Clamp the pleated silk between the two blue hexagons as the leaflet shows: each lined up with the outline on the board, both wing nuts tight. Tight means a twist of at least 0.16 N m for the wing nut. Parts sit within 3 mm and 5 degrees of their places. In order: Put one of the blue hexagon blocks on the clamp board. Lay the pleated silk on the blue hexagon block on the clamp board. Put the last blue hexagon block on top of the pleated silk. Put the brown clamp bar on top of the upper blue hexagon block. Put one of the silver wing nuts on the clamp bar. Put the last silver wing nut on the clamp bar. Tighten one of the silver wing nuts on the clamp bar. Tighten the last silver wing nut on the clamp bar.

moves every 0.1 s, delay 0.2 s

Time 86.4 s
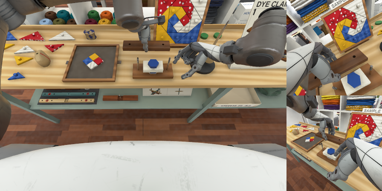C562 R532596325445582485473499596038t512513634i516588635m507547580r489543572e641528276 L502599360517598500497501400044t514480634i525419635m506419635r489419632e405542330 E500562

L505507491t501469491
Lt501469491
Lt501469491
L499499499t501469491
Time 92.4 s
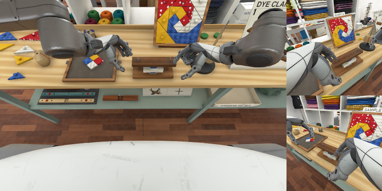C562 R531597325445582485473500596038t512513634i516588635m507547580r489543572e642528276 L477596333549587493477505403062t512488634i525410635m506410635r489410632e361543296 E500562

L476501488
L489501493498501499500
hold
L500500499
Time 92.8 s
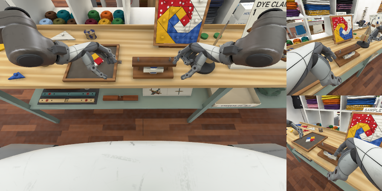C562 R532597325445582485473500596038t512513634i516588635m507547580r489543572e642529276 L462596326555582486474501403062t512488634i525410635m507410635r489410632e350537276 E500562

R500499499
hold
B500498500
B500494500
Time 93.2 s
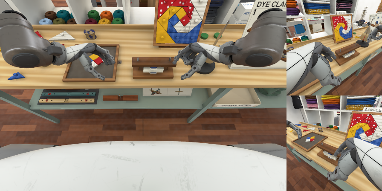C562 R531597325445582485473500596038t512513634i516588635m507547580r489543572e642528276 L461596325556582485473500404062t512488634i525410635m507410635r489410632e349536274 E500562

B500489500
B500484500
B501480500
L502499499 B501476500
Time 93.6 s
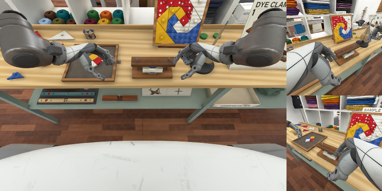C562 R532597325445582485473500596038t512513634i516588635m507547580r489543572e643528276 L462597325556582484473500404062t512488634i525410635m507410635r489410632e350536274 E500562

B501471500
B500466500
B501462499
B501458499
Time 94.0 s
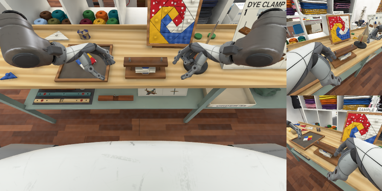C562 R532597325445582485473500596038t512513634i516588635m507547580r489543572e644528276 L461597325556582484473500404062t512488634i525410635m507410635r489410632e352536274 E500562

B501454500
B501451500
B501447499
B501444499
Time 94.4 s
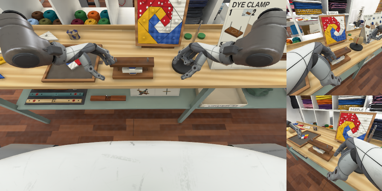C562 R532597325445582485473500596038t512513634i516588635m507547580r489543572e642528276 L461597325556582484473500404062t512488634i525410635m507410635r489410632e349536274 E500562

B501440500
B501437500
B501434500
B502432499
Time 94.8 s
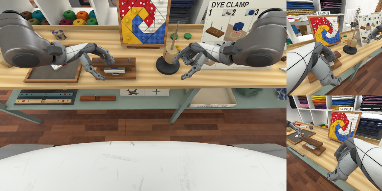C562 R532597325445582485473500596038t512513634i516588635m507547580r489543572e642528276 L461597325556582484473500404062t512488634i525410635m507410635r489410632e349536274 E500562

B502429499
B502427500
B501425500
B501423499
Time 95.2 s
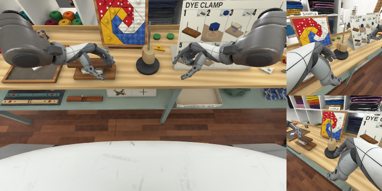C562 R532597325445582485473500596038t512513634i516588635m507547580r489543572e646528276 L461597325556582484473500404062t512488634i525410635m507410635r489410632e353536274 E500562

B502423499
B502422500
B502420500
B501420499
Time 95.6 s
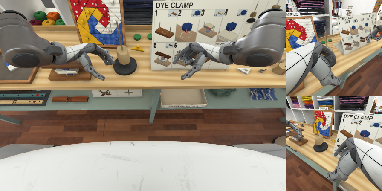C562 R531597326445582485473500596038t512513634i516588635m507547580r489543572e646528277 L461596325555582485473500404062t512488634i525410635m507410635r489410632e353536275 E500562

B502420499
B502419500
B502420500
B501421499
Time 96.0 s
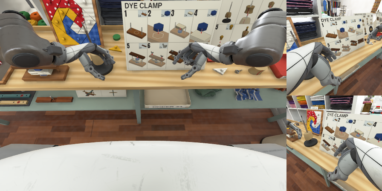C562 R531597325445582485473500596038t512513634i516588635m507547580r489543572e646528277 L461596325556582485473500404062t512488634i525410635m507410635r489410632e353536275 E500562

B501422499
B502423500
B502424500
B502426499
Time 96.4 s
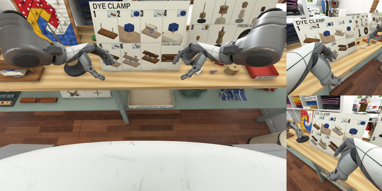C562 R531597325445582485473500596038t512513634i516588635m507547580r489543572e646528276 L461597325555582484473500404062t512488634i525410635m507410635r489410632e353536275 E500562

B501428499
B501429500
B501432500
B502434499
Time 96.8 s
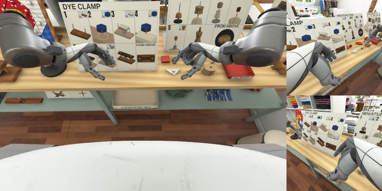C562 R531597325445582485473500596038t512513634i516588635m507547580r489543572e642528276 L461597325555582484473500404062t512488634i525410635m507410635r489410632e349536274 E500562

B502437499
B501441500
B501444500
B501447500
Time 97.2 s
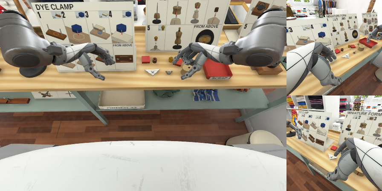C562 R531597325445582485473500596038t512513634i516588635m507547580r489543572e644528276 L461596325555582484473500404062t512488634i525410635m507410635r489410632e351536274 E500562

B501451499
B501455499
B501459500
B501463500
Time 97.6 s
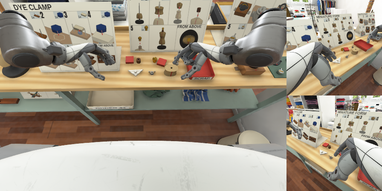C562 R531597325445582485473500596038t512513634i516588635m507547580r489543572e641528276 L461596325555582485473500404062t512488634i525410635m507410635r489410632e349536274 E500562

B501467500
B500471500
B500476500
B500481500
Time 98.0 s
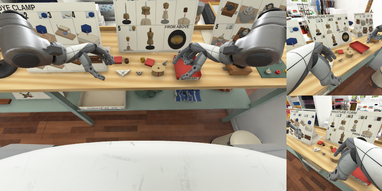C562 R531597325445582485473500596038t512513634i516588635m507547580r489543572e643528276 L461596325555582484473500404062t512488634i525410635m507410635r489410632e350536274 E500562

B501485500
B500489500
hold
hold
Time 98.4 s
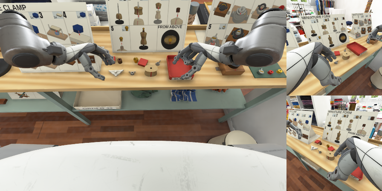C562 R531597325445582485473500596038t512513634i516588635m507547580r489543572e641528276 L461596325555582485473500404062t512488634i525410635m507410635r489410632e348536275 E500562

hold
hold
hold
hold
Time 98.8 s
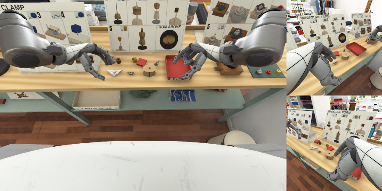C562 R531597325445582485473500596038t512513634i516588635m507547580r489543572e642528276 L461596325555582485473500404062t512488634i525410635m507410635r489410632e349536275 E500562

hold
hold
hold
Li500499500m500501500
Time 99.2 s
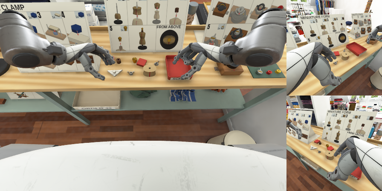C562 R531597325445582485473500596038t512513634i516588635m507547580r489543572e642528276 L461597325556582484473500404062t512488634i525410635m507410635r489410632e349536274 E500562

Lt499505501i498494501m499511497r500507498
Lt498513501i495485501m499534477r499526488
Lt497518500i494482499m500539457r500544463
Lt498516499i494486498m501527453r501537447
Li496493498m501510474r502518459
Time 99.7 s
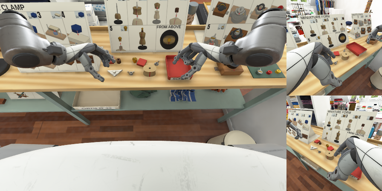C562 R531597325445582485473500596038t512513634i516588635m507547580r489543572e642528276 L461597325556582484473500404065t510501635i520395636m505444611r488440616e349536274 E500562

Lm501503491
Lm500500495r500500494
Lr500499495
hold
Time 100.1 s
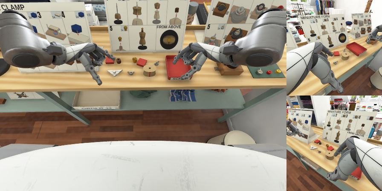C562 R531597325445582485473500596038t512513634i516588635m507547580r489543572e642528276 L461597325556582485473500404072t509510633i517388634m507454584r489458576e349536274 E500562

hold
L505505505500498504500t501496501i500506501
L511510512501497509500t501493501i500509501
L515515517502495514500t502490501i500511501
